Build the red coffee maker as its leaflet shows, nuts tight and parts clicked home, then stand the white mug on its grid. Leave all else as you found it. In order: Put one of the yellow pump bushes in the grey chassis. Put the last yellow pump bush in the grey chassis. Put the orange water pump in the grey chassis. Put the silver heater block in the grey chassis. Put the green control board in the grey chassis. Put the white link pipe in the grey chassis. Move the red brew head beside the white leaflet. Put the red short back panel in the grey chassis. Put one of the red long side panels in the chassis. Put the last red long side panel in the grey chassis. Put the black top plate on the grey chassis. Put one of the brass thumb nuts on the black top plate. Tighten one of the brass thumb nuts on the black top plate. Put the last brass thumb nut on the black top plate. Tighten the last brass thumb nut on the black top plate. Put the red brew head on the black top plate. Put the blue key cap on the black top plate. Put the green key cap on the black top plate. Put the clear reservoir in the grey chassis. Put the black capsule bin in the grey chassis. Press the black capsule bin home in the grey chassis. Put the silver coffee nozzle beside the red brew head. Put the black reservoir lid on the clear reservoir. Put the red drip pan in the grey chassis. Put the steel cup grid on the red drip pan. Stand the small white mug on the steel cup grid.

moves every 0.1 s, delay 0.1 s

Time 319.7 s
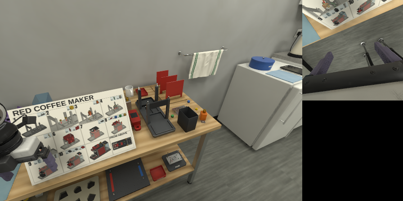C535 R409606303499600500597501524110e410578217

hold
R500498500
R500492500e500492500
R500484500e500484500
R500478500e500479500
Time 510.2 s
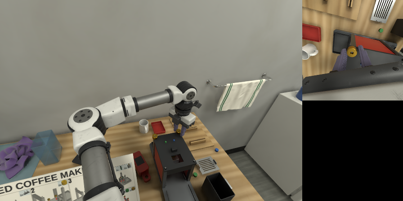C535 R533627363500600501572501430031e452575323

R500501500500442500500
R500501500500442500500
R500500500500442500500
R500499501500442500500
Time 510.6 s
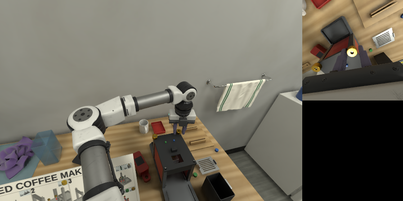C535 R533627363500600501600500509031e452574323

R500500500500443500500
R500500500500443500500
R500500500500442500500
R500500500500442500500
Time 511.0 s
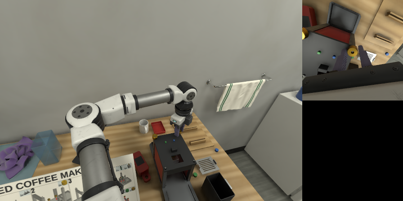C535 R533627363500600501549499587031e452570323

R499500500500442500500
R500500500500442500500
R500500500500442500500
R500500500501443500500e499494498
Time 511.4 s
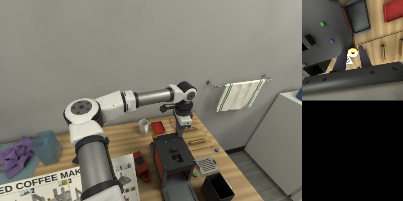C535 R533627363499600501475499597031e452567322

R500500500501443500500
R500500500500442500500
R500499500500442499500
R500499500500442499500
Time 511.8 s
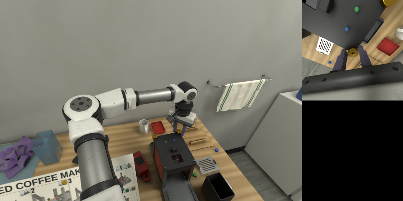C535 R533627363499600501410499544031e453563321

R499500500500442500500
R500500500500443500500
R500500500500456500500
R500500500500478500500
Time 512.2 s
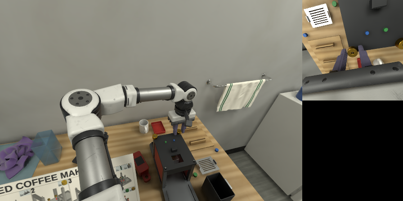C535 R533627363500600501412500453031e454557320

hold
hold
R500500500500501500469
hold
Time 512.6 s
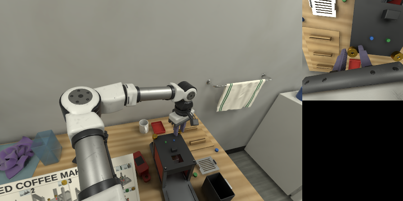C535 R533627363500600501418500443031e454556320

R500500500500500500500
hold
hold
hold
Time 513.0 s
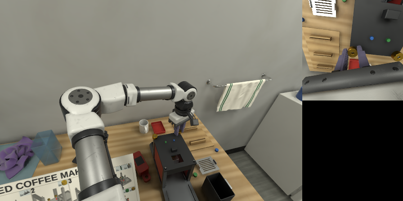C535 R533627363500600501417500444024e454556320

R500500500500504500500
R500500500500524500500
R500500500500545500500
R500500500500556500500
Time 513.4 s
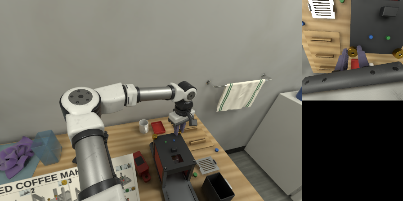C535 R533627363500600501410500457024e454557320

R500500500500558500500
R500500500500558500500
R500500500500558500500
R501500500500558500500
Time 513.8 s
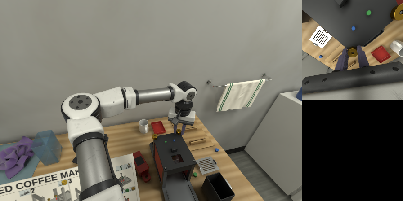C535 R533627363500600501408499539024e453562321

R501500500500557500500
R501500500500557500500
R501500500500558500500
R501500499500558500500
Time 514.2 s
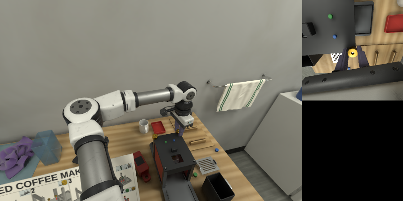C535 R533627363500600501480499598024e452568322

R501500499500558500500
R502500499500558500500
R502500499500558500500
R502500499500558500500
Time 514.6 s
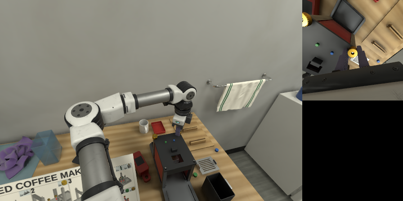C535 R533627363500600501553499585024e452570322

R501500498500558500500
R501500498500558500500
R501500498500558500500
R501500498500558500500
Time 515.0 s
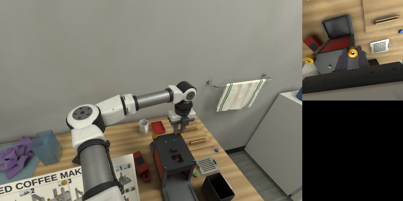C535 R533627363500600501599500515024e452573323

R501500498499558500500
R501500498499558500500
R500500498500554500500
R500500498500534500500
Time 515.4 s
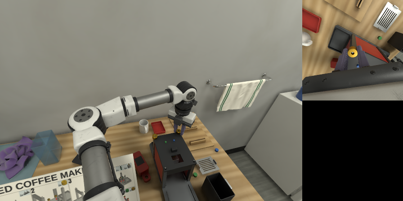C535 R533627364500600501575501434024e452576323

R500500498499513500500
hold
hold
R500500498499499500510
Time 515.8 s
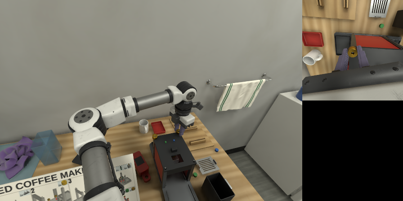C535 R533627363500600501552501414024e452576323

R500500498499499500507
hold
hold
R500500500500496500500
R500500501500476500500
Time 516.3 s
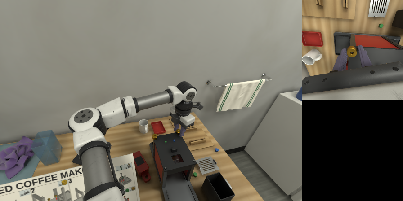C535 R533627363500600501553500415031e452576323

R500500500500454500500e500500500
R500500500500444500500
R500500500500442500500
R500500500500442500500
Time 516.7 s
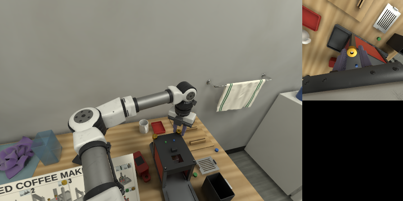C535 R533627363500600501590500456031e452576323

R500500500500442500500
R500500500500442500500
R500500500500442500500
R500500500500443500500
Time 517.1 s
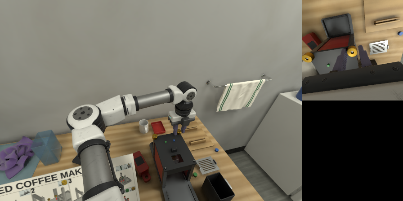C535 R533627363500600501587500550031e452572323

R500500500500443499500
R500500500500442499500
R499500500500442500500
R500500500500442500500e500495499
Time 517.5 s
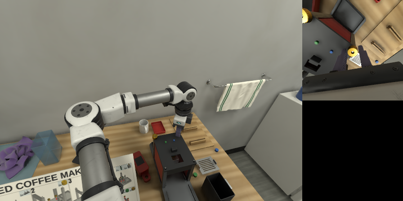C535 R533627363500600501529499596031e452569322

R500500500500442500500
R500500500500442500500
R500500500500442500500
R500500500500442500500
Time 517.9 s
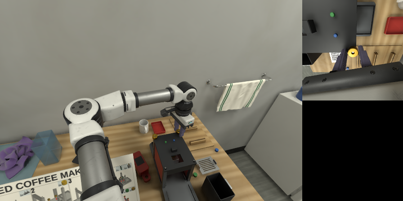C535 R533627363500600501437499578031e452565322

R500500500500443500500
R500499500500443500500
R500500500500442500500
R500500500500442500500
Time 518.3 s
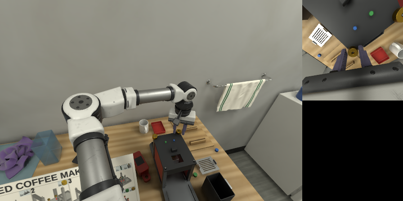C535 R533627363500600501400500503031e453560321

R500500500500446500500
R500500500500466500500
R500500500500488500500
Re500503501
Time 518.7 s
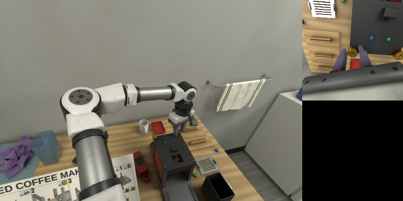C535 R533627363500600501417500445031e454557320

hold
hold
R500500500500500500469
hold
hold
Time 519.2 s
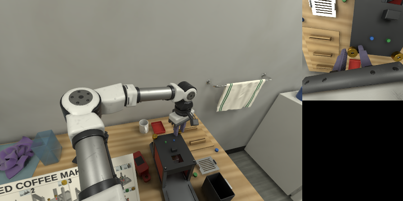C535 R533627363500600501418500443031e454557320

hold
hold
hold
R500500500500504500500
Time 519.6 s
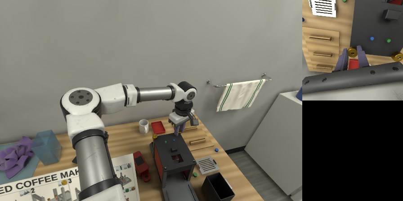C535 R533627363500600501418500443024e454557320

R500500500500524500500
R500500500500546500500
R500500500500556500500
R500500500500557500500
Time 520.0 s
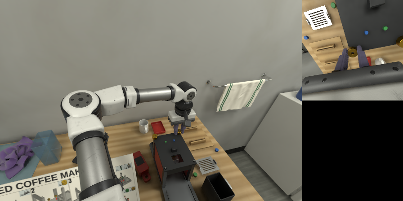C535 R533627363500600501400500496024e453561321

R500500500500557500500
R500500500500558500500
R501500500500558500500
R501500500500558500500
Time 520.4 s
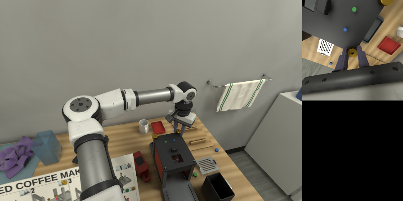C535 R533627363500600501432499573024e452565322

R501500500500558500500
R501500500500558500500
R501500499500558500500
R502500499500558500500
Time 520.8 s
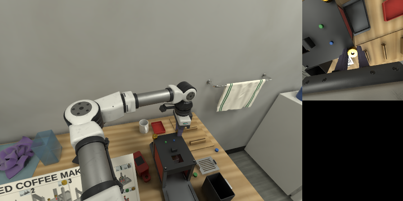C535 R533627363500600501501499600024e452568322

R502500499500558500500
R502500499500558500500
R501500499500558500500
R501500498500558500500
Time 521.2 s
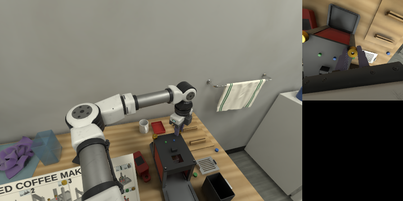C535 R533627364500600501577499564024e452572323

R501500498500558500500
R501500498499558500500
R501500498499558500500
R501500498500558500500
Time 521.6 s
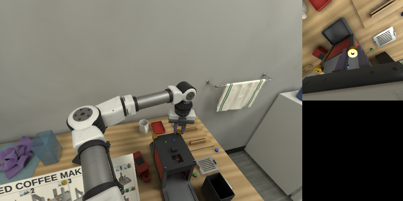C535 R533628364500600501599500483024e452574323

R501500498500558500500
R500500498500554500500
R500500498500534501500
hold
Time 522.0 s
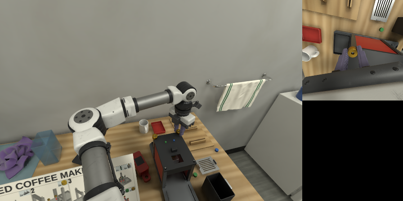C535 R533628363500600501556501417024e452576323

R500500498500502500500
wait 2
R500499498499500500510
R500499498499500500507
hold
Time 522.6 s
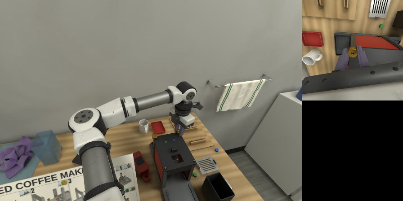C535 R533628363500600501552501415024e452577323

hold
R500500499500499500500
hold
R500500500500496500500
